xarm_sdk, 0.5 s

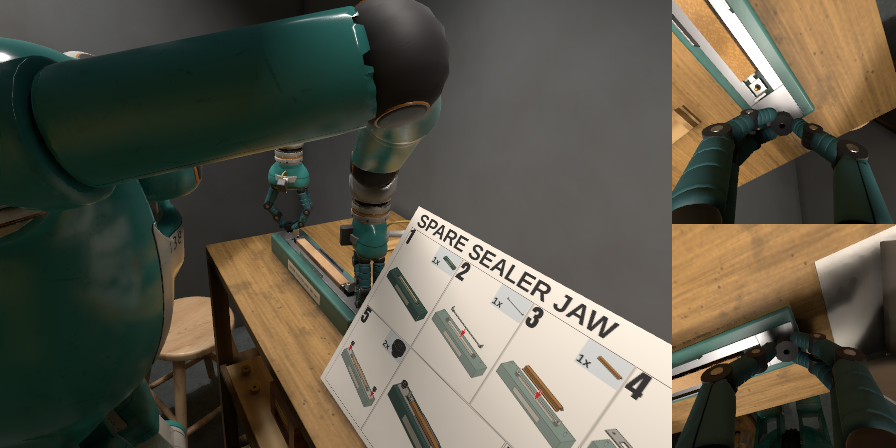R 439 -63 77, 1 0 -100, -14 -99 0, 13, tips 0 -15 144, 12 15 145, -12 15 145. L 380 246 79, 0 0 -100, -89 46 0, 14, tips 0 16 144, 12 -16 146, -12 -14 145. Base. Camera 182 -606 486, 31 85 -42, 94 -32 5
right.set_servo_cartesian([439.1, -63.3, 76.7, -179.9, -0.4, -8.2])
right.set_gripper_position(86)
right.move_thumb(0.0, -14.9, 143.8)
right.move_index(11.5, 14.5, 145.4)
right.move_middle(-11.5, 15.4, 145.2)
left.set_servo_cartesian([379.6, 246.3, 79.4, -179.8, 0.1, -117.2])
left.set_gripper_position(95)
left.move_thumb(0.0, 16.1, 143.7)
left.move_index(11.5, -15.9, 145.6)
left.move_middle(-11.5, -14.2, 145.4)
base.move(0.0, 0.0, 0.0)

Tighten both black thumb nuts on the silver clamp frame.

right.set_servo_cartesian([437.7, -64.8, 83.5, -179.9, -0.4, -6.6])
right.set_gripper_position(37)
right.move_thumb(0.0, -16.0, 143.8)
right.move_index(11.5, 15.6, 145.4)
right.move_middle(-11.5, 16.4, 145.2)
left.set_servo_cartesian([379.7, 246.3, 86.4, -179.7, 0.0, -115.5])
left.set_gripper_position(44)
left.move_thumb(0.0, 17.2, 143.8)
left.move_index(11.5, -17.0, 145.7)
left.move_middle(-11.5, -15.3, 145.4)
base.move(-0.1, 0.0, 0.0)
